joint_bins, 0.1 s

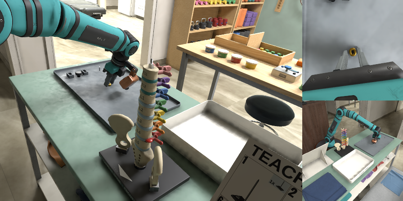R joints -22 25 87 24 70 81, 789 388 781, -15 35 -92, 92 38 0, 29. Camera 337 -446 1268, 56 65 -52, 79 -60 10

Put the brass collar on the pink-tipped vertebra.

128 128 128 128 128 128 1
